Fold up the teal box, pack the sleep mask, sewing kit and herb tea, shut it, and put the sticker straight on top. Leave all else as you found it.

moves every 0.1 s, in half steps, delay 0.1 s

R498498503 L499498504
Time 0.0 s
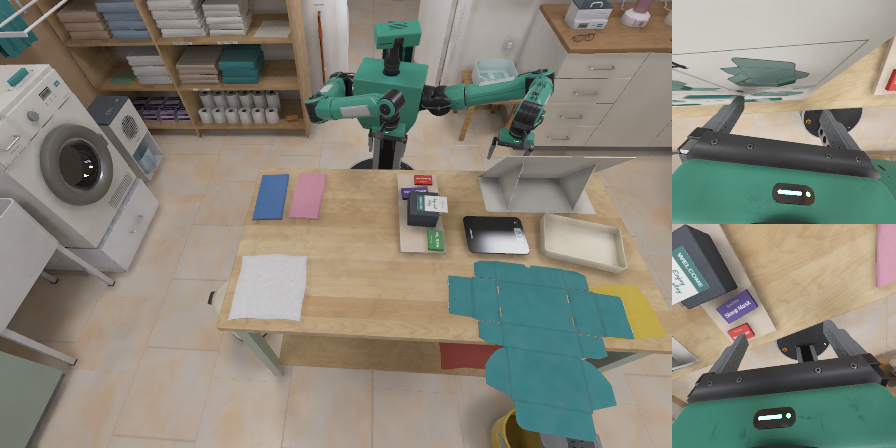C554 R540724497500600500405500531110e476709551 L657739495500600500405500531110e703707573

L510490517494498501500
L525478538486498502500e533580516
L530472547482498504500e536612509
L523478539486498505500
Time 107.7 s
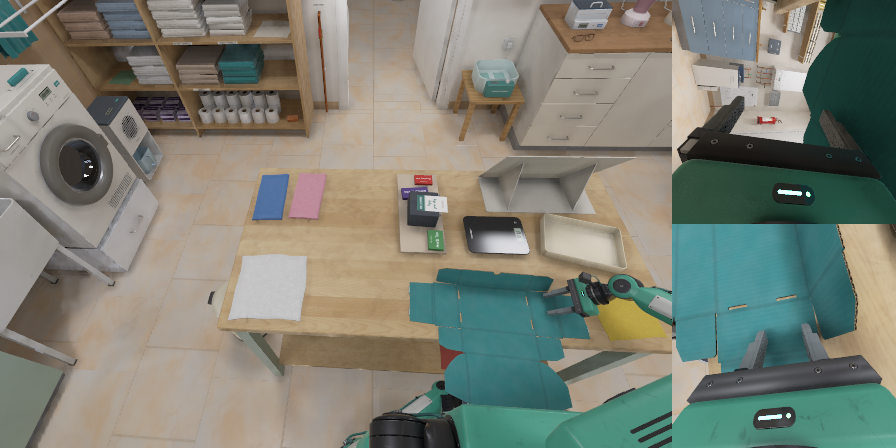C554 R664775361435576509514500599050e738696280 L628796293596474487474403501110e500779255

L497460490484500501500
L497456488476500502500
L498452489473500503500e471494499
L497450490470500503500
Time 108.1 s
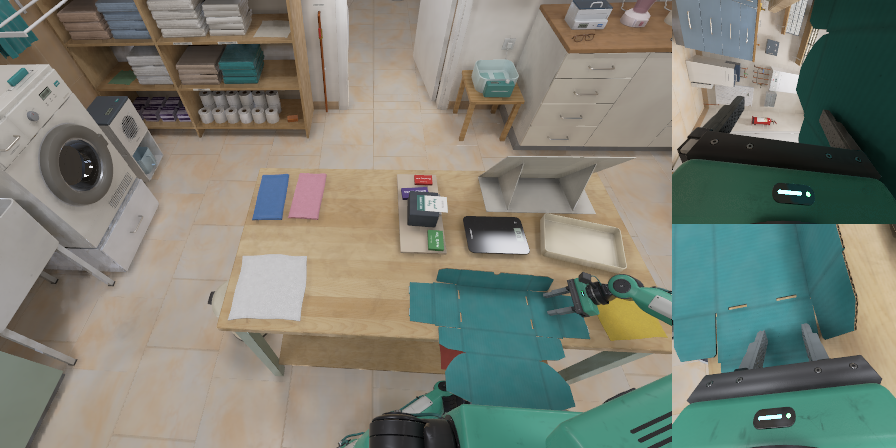C554 R664775361435576509514500599050e738697280 L628787291596474490476404514110e495777254

L498444493468500504500
L498442496468500504500
L498442499469500502500
L498442503469500502500
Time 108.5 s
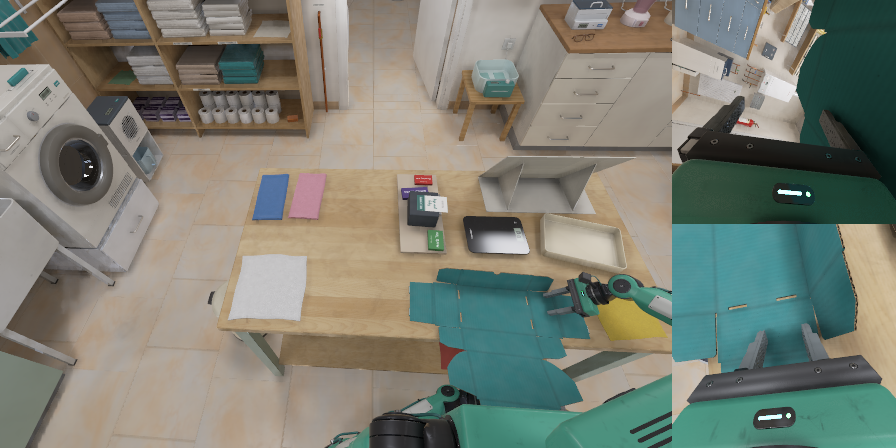C554 R664775361435576509514500599050e738697280 L627776290597476496479409536109e489776256

L498442506469500502500
L500444510469500502500
L501444513469500502500
L500446517469500502500
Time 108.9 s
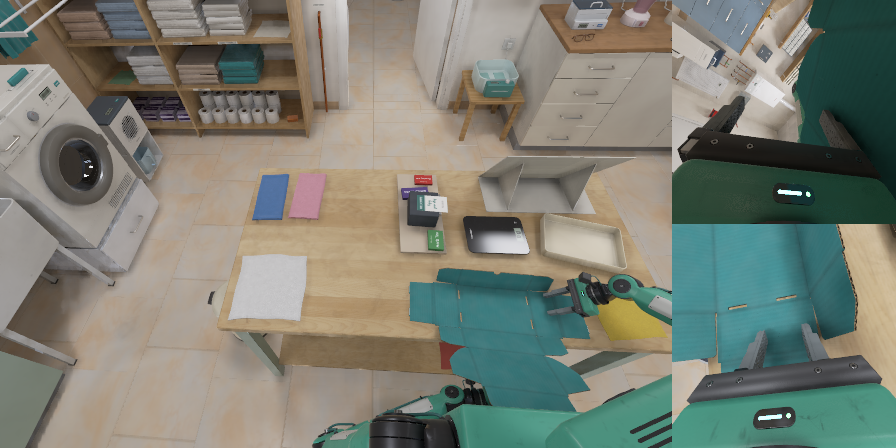C554 R664775361435576509514500599050e738697280 L628764292598479502482420557109e485774265

L500446520469500502500
L502448524469500502500
L504448525468500504500
L504450528468502504500
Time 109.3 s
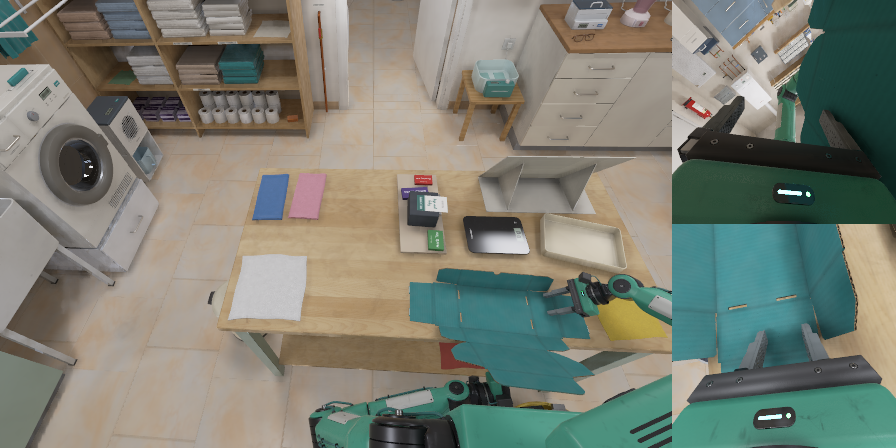C554 R664775361435576509514500599050e738697280 L628753296598483507484435575110e483770282

L503452530470502503500
L502456534470500503500e504464587
L502458534470500503500e504462582
L502474524482500501500e504474552
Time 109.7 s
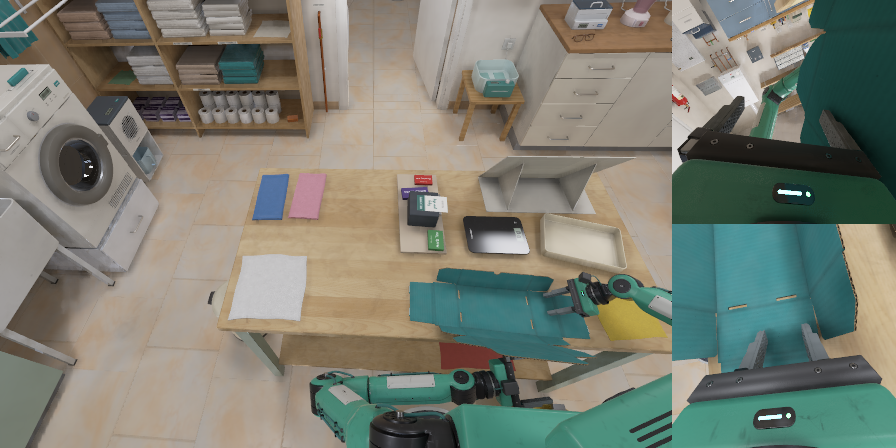C554 R664775361435576509514500599050e738696280 L629743303599488510486454588110e483762301

L501490508e501492518
hold
hold
L501482518487500501500e502480534
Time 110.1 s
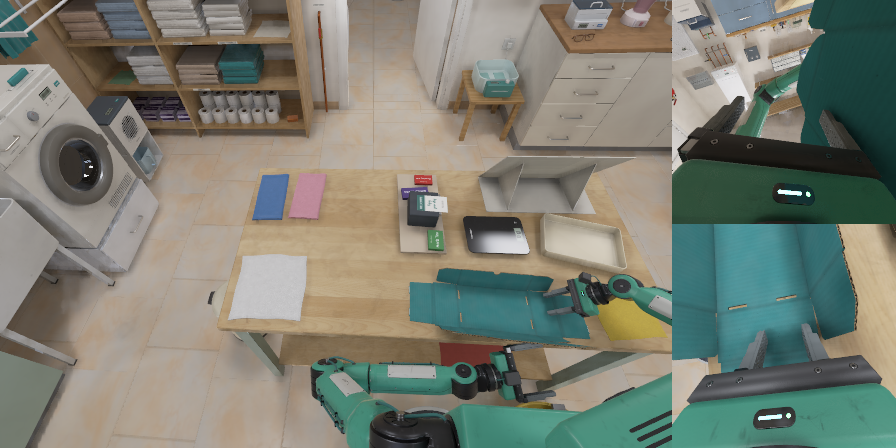C554 R664775361435576509514500599050e738696280 L629741305599489510486459590110e483761304

L501468536473500503500e507458569
L504464545469500505500e507444582
L505470548469500505500e508442577
L506470549468498504500e508440570
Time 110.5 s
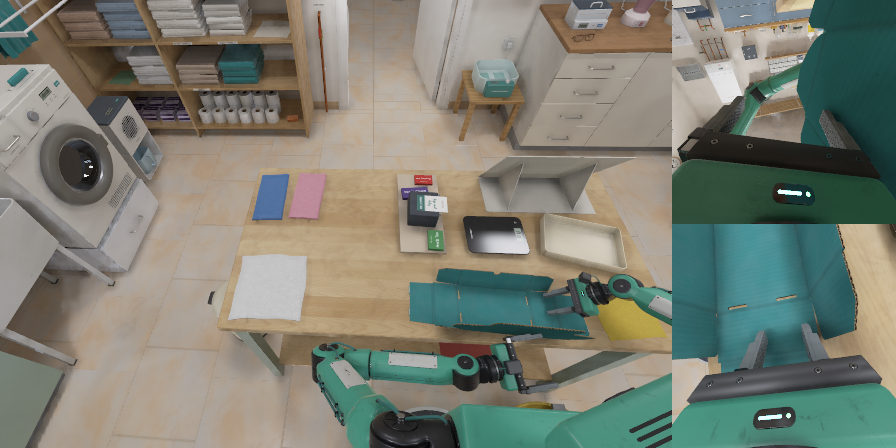C554 R664775361435576509514500599050e738696280 L630736312599494512487476596110e485751319

L506474549468498504500e509438566
L505476551469500502500e505436561
L504480552469500502500e503436554
L506482554469500505500e502434551
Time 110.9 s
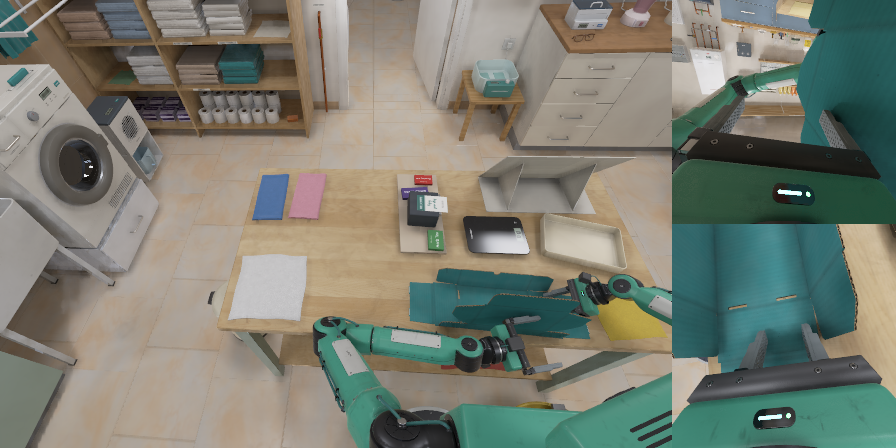C554 R664775361435576509514500599050e738696280 L632730322599499513487500599110e486737332

L507486555469500505500e505426551
L507490555468500504500e506424549
L507492555468500504500e505424544
L506496556469500505500e506430536
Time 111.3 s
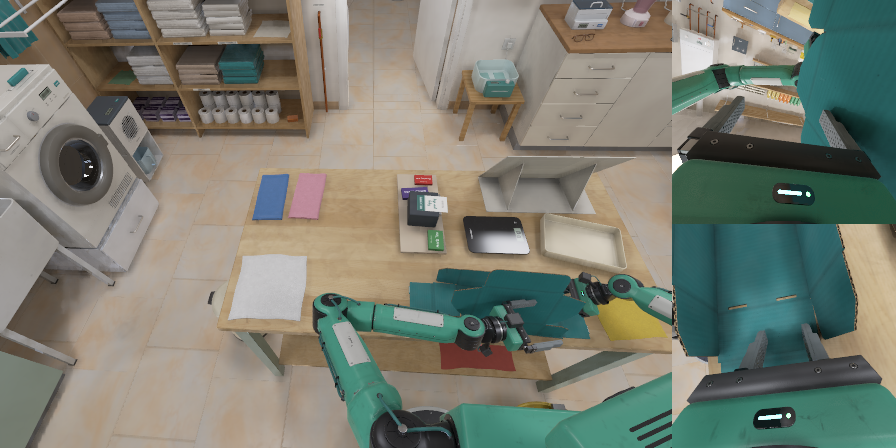C554 R664775361435576509514500599050e738697280 L633728334599506512487523596110e487721343

L506500556469498505500e507436527
L507504552469498505500e508448523
L506506546472500504500e509458519
L505508544475500504500e508470513
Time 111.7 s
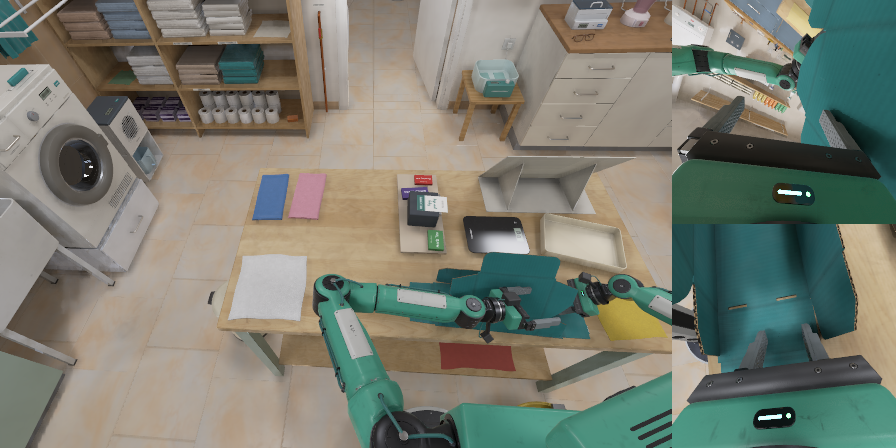C554 R664775361435576509514500599050e738697280 L635728345599512510486544588110e489710348

L503508540478500504500e507476510
L502508531482498501500e507484507
L502508528484498501500
L501506526484500501500
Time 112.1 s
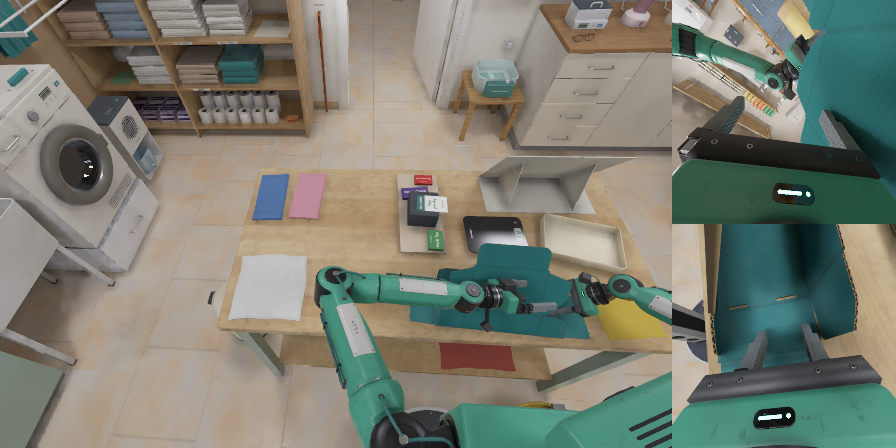C554 R664775361435576509514500599050e738696280 L636730353599515508485558580110e490706349

L502508528483500503500
L501508523486500502500
L501508516490500503500
L500504507
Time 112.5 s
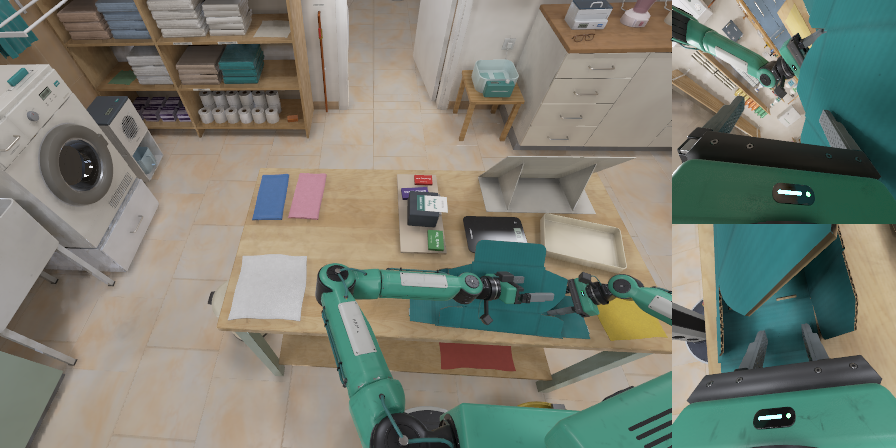C554 R664775361435576509514500599050e738696280 L637732358598517505484566573110e492704350

hold
hold
L501508513493498500500
L501514526484498501500
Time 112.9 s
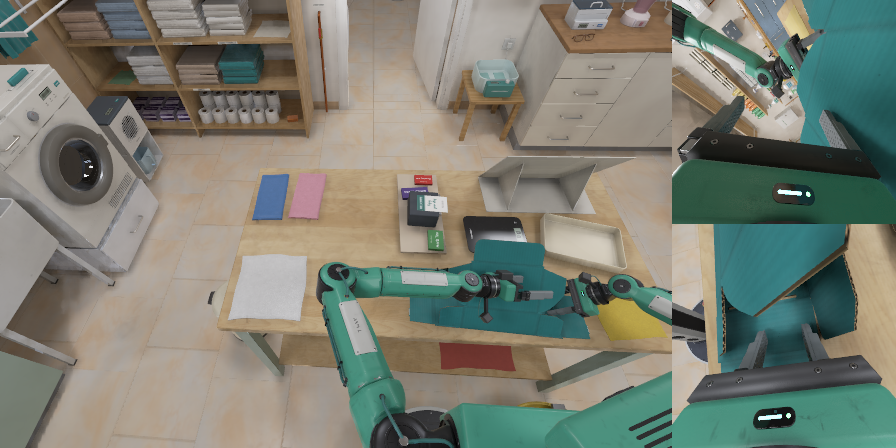C554 R664775361435576509514500599050e738696280 L637732359598518505484567572110e492704350

L501516526483500503500
L502512521486500502500
L501512518489500502500
L501510516492500501500
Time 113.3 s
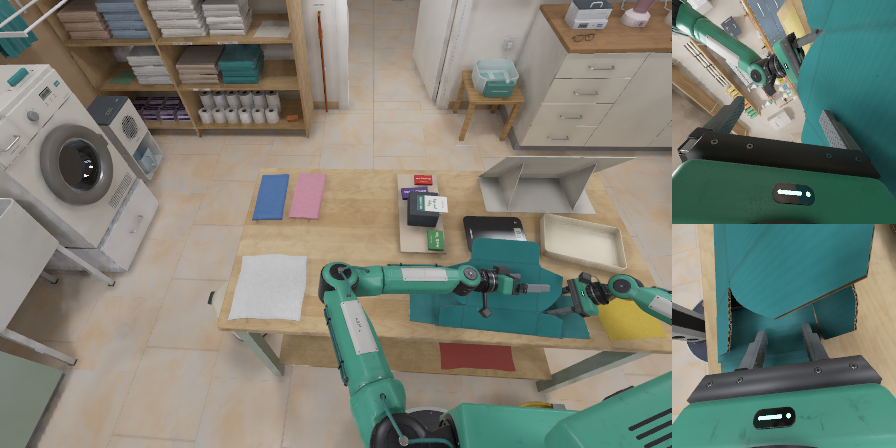C554 R664775361435576509514500599050e738696280 L637735364598520503483575564110e494704351

L501506508494498501500
hold
hold
L497492490508500499500
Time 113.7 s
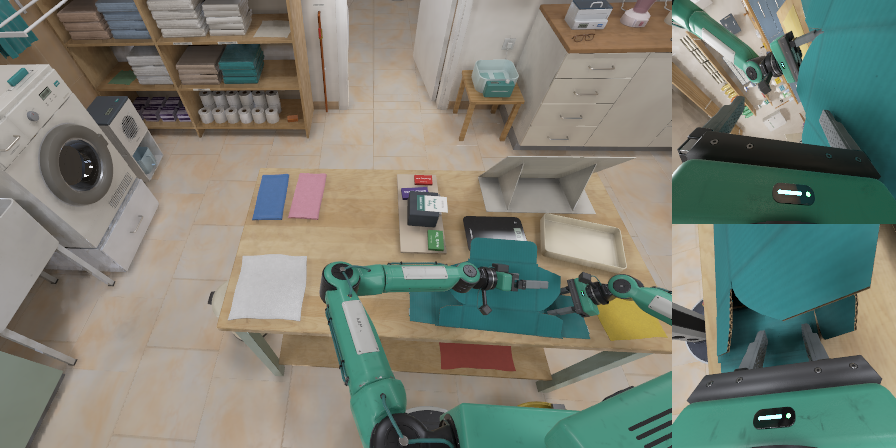C554 R664775361435576509514500599050e738696280 L638736365598521503482577561110e494704351

L495484476517500497500
L494478464525500496500
L494478454530500497500
L493478445534500498500
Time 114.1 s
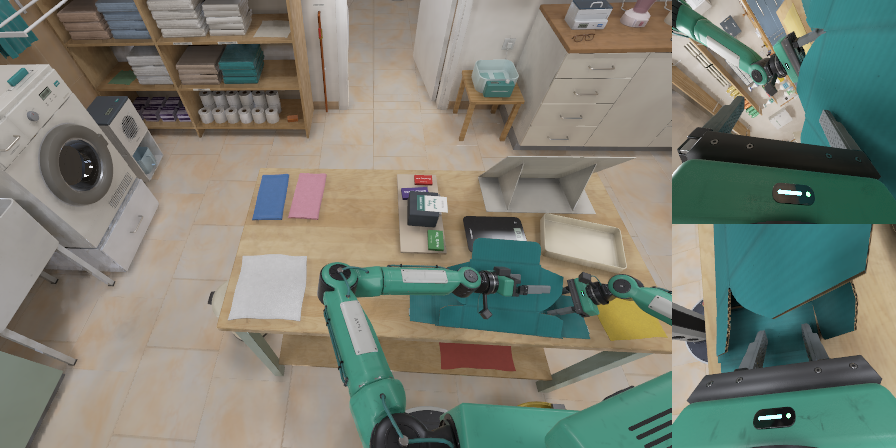C554 R664775361435576509514500599050e738696280 L637733360598518506483568571110e492704350

L492478443535502496500
L492482440536502494500e492504497
L492486440536500494500
L491490437536500494500
